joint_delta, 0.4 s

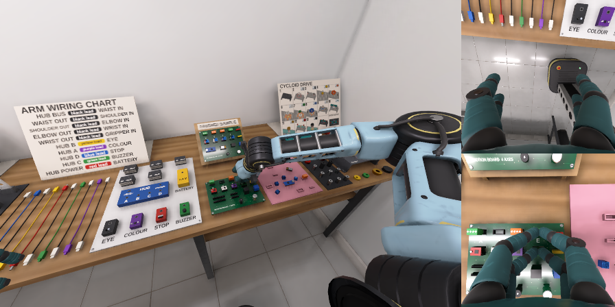R joints 114 58 -122 123 -113 64 -14, 500 -220 853, 46 -3 -89, -8 -100 -1, 0, tips 19 -5 131, 19 8 131, -19 7 130, -19 -7 130. L joints 101 90 -74 125 -74 112 -52, 335 359 990, 0 0 -100, 0 -100 0, 112, tips 19 66 131, 19 -66 131, -19 -66 131, -19 66 131. Torso joints 590. Base. Camera 134 -30 1301, 72 -27 -63, -35 -94 0

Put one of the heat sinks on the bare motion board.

R515506511508517515492500t500502499i500496498m500497499r500503499 L500501500502500500500500
